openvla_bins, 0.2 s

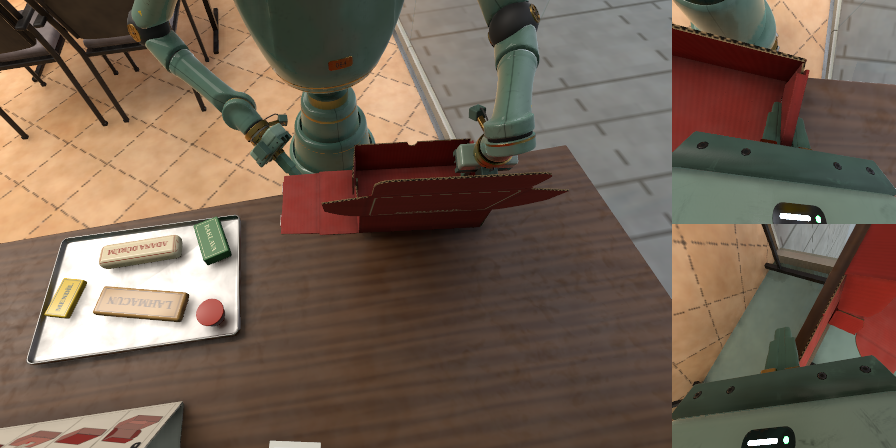R -103 -126 898, 66 74 11, 59 -42 -69, 0. L 306 -119 808, 4 17 99, 100 -5 -3, 9. Base. Camera 1482, -5 -50 -86

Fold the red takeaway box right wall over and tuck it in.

132 141 125 128 128 128 0 128 128 128 128 128 128 4 128 128 128
